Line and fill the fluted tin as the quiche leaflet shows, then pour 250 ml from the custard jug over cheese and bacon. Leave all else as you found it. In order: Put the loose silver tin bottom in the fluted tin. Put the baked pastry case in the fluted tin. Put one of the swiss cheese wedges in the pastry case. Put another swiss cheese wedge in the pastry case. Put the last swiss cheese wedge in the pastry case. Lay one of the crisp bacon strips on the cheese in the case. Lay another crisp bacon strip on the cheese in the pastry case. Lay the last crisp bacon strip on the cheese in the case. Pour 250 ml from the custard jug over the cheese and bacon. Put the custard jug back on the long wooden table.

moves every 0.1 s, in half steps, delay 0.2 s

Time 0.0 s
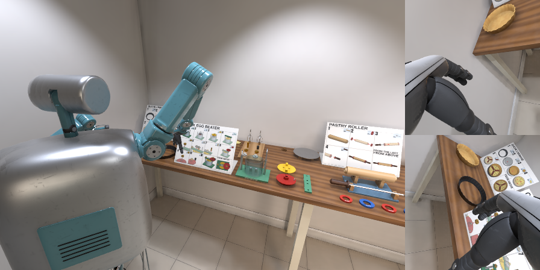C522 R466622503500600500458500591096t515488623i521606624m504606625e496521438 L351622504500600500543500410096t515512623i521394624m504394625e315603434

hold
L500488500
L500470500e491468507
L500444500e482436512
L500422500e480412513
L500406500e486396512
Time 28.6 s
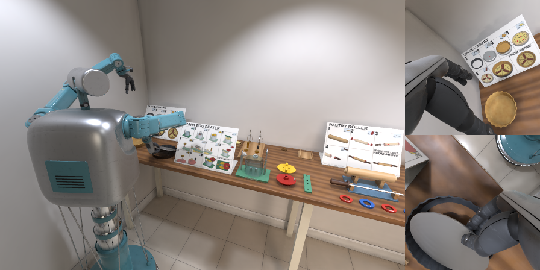C522 R418662580535546581485589456000t516542622i520555624m505555625e463591533 L377557591500600500495500400096t515512623i521394624m504394625e317542540

R499512496473500516500
R499510496478500511500t501511495i499489496m500494497
R498504498487500506500
hold
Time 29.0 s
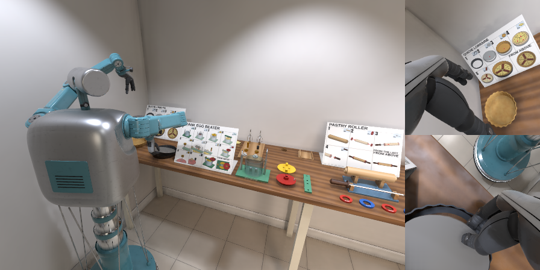C522 R418666579530565570475576440000t516543622i521556625m505556625e465591532 L377557591500600500495500400096t515512623i521394624m504394625e317542540

R500500500
hold
hold
hold
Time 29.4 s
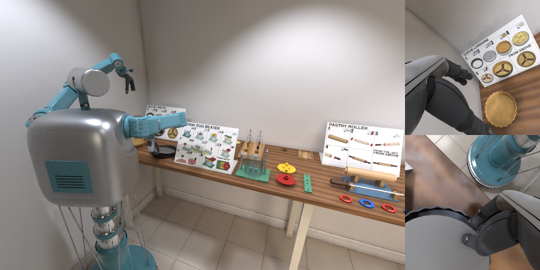C522 R417667579527572564472570434000t516543622i521556625m504556625e465591532 L377557591500600500495500400096t515512623i521394624m504394625e317542540

hold
R502502500
hold
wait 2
R503496507489502504500t500505498i500494498m500496498
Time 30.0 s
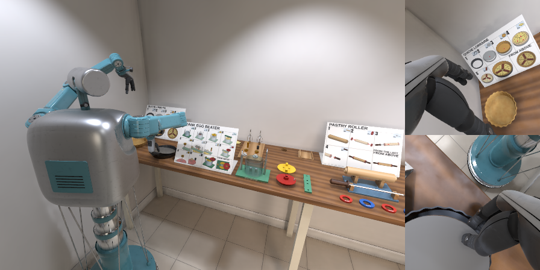C522 R418667579527572564472570434000t516543622i521556625m504556625e465591532 L377557591500600500495500400096t515512623i521394624m504394625e317542540

R506492511480502509500t500501500i500499500m500499500
R506492513474500512500t500499500i500501500m500501500
R504496511470500512500t500499500i500502500m500502500
R503498508468500513500t500498500i500501499m500502499
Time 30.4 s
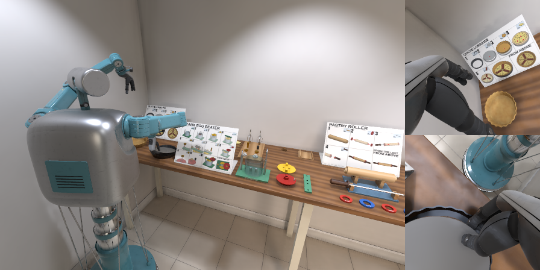C522 R418666580525578557469562428000t516542622i521557626m504557626e465591533 L377557591500600500495500400096t515512623i521394624m504394625e317542540

R499502504468500513500t500497500i500501499m500502499
R497504493470500514500t500489501i499507499m500509499
R494502487472500512500t500486501i499508499m500509499
R491490480478500509500t500485501i499508499m500509499
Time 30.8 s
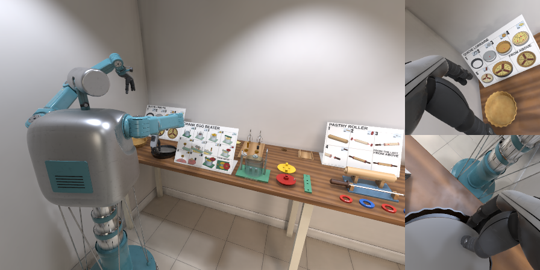C522 R418667580516591537464541416007t515539623i522561626m504560626e461593534 L377557591499600500495500400096t515512623i521394624m504394625e317542540

R489470476487500506500t500494501i500503500m500502500
R493448481493500503500t500500501i500499501m500499501
R498434490e516464498
R497442495m500498500
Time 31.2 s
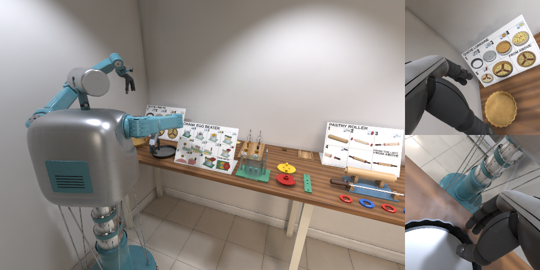C522 R416663575510596524462526411029t515525624i521569625m504569625e459594535 L377557591500600500495500400096t515512623i521394624m504394625e317542540

R499462496
R500482498
R500494500
hold
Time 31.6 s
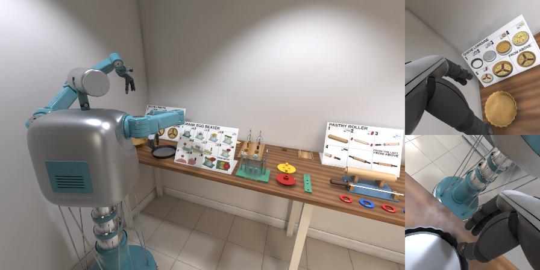C522 R416653574510597524462526411024t515527624i521567626m504567625e462588535 L377557591500600500495500400096t515512623i521394624m504394625e317542540

hold
R506508485500512500500 L497520504502498500500t500498501i500502501m500503500
R513516470500528500500 L493544509504496501500t500492501i500508501m500508500
R521524457498542502500 L490574515506494499500t500489501i500511501m500512500
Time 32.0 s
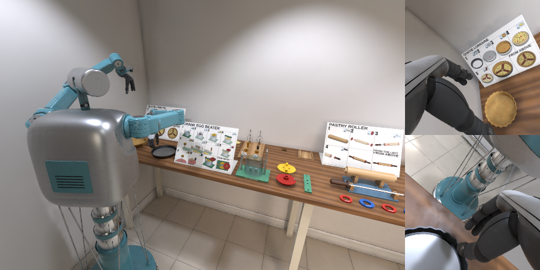C522 R416652574510597524461526412024t515527625i521567626m504567625e462587535 L377557591500600500496500400096t515512623i521394624m504394625e317542540

R522528449498550502500 L485594518506490499500t500488500i500513500m500512500
R522530445500552502500e560508450 L483606522506490499500t500488500i500511500m500512500
R525530443498552502500e558504448 L485608522508490501500t500488500i500512500m500512500
R525530443498554502500 L485608520508490501500t500486500i500512500m500512500
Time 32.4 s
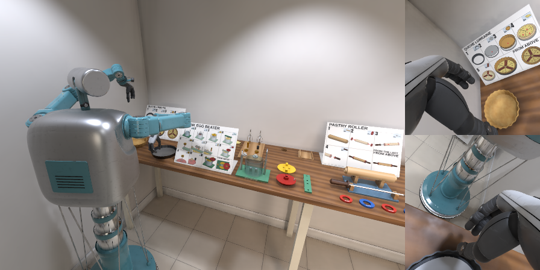C522 R420657564517597519435525428024t515527625i521567626m504567625e472590528 L375574595500600505501505400077t515500624i521408625m504406625e311551545

R525530443498554502500 L485608520508488501500t500487500i500512500m500512500
R525530443500552502500 L483608522508488499500t500489500i500512500m500512500
R525530443500552502500 L483608522508490499500t500490500i500510500m500511500e483552508
R527530443500554502500 L483608522508490501500t500493500i500505500m500505500
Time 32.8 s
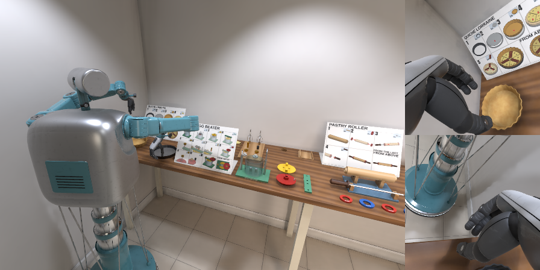C522 R425663553521597511414524454024t515527625i521567626m504567625e484591516 L372594599499599510508510401051t515486624i521420625m504419625e305564549

R527530443500554502500 L485608520510490501500t500498500i500503500m500504500
R527532443500552502500 L485608520510490501500t500498500
R524530445500552502500 L485608522508490501500t500496499i500505499m500503499
R524530445500554502500 L483608522508488501500t500499500i500501500m500501500e508554497
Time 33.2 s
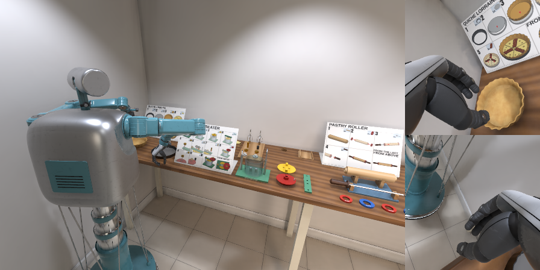C522 R431670539523597502403523496024t515527625i521567626m504567625e493592502 L368621604497598517516518403033t515477624i521430625m504429625e303576550

R527530443500554502500 L485608520510490501500t500496499i500503499m500502499e513552496
R527530443500552502500 L485604520510490503500t500501500i500498500m500500501e517556492
R527530443502552502500 L485598520508490501500e520554491
R527530443502554502500 L490574515506492501500
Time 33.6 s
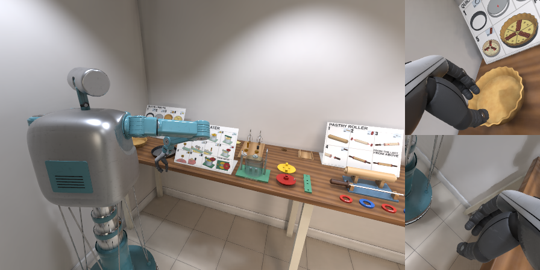C522 R437677527521598493408522534024t515527625i521567626m504567625e499591487 L364644609494597523524524406028t515475624i521433625m504431625e304588549

R527530443502554502500 L493546509504496501500
R527530443500554502500 L497522504
R527530443500554500500
R527530443502552500500
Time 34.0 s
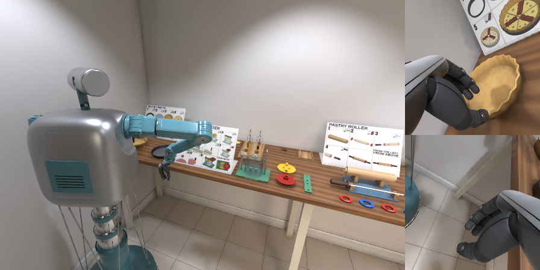C522 R443683514515598486428520567024t515527625i521567626m504567625e501588475 L362657612492596526528527408030t515476624i521431625m504431626e308597548

R527530443502552500500
R527530443502554500500
R527530443502554500500
R527530443504554501500
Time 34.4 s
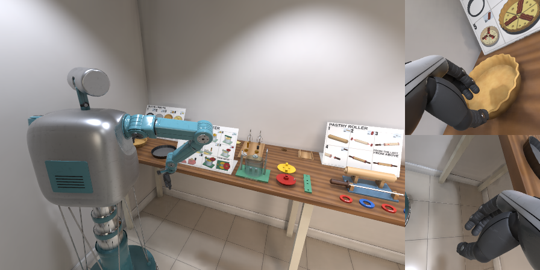C522 R448690502508598482459520589024t515527625i521567626m504567625e502586469 L362658612492596526528527408030t515476624i521431625m504431626e308598548

R524528447504552501500
R519522456502542500500
R515516470500530500500
R506508485500516500500
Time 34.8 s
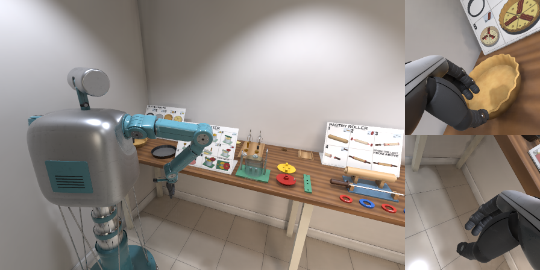C522 R453696490501598483495517598024t515527625i521567626m504567625e501589467 L362658612492596526528527408030t515476624i521431625m504431626e308598548

hold
hold
hold
L501520504
L501540508
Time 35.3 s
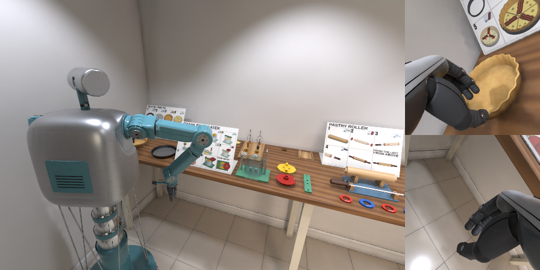C522 R454697487499598483505517598024t515527625i521567626m504567625e501591467 L362658612492596526528527408030t515476624i521431625m504431626e308598548

L501552510
L500552512
L499542510
L497530508
